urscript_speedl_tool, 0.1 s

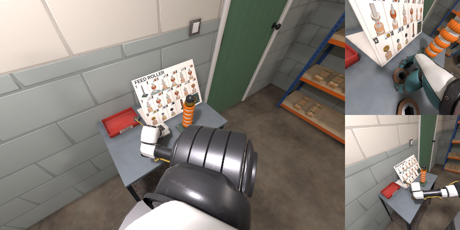R -84 731 501, -22 96 19, 64 0 77, 50, tips 15 14 124, 24 78 125, 6 80 125, -10 40 64, -21 39 58. Base. Head -66 48. Camera 751, 0 75 66, 100 0 0

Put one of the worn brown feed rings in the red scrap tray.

speedl(in_tool([0.017, 0.004, -0.054, 0.00, 0.00, 0.00]), a=5)
rq_move(163)
set_thumb([0.000, 0.000, 0.000])
set_index([0.001, -0.017, -0.002])
set_middle([0.002, -0.018, -0.003])
set_ring([0.000, 0.000, -0.013])
set_little([0.008, 0.006, -0.013])
set_base([0.000, 0.000, 0.00])
set_head([0.00, 0.00])
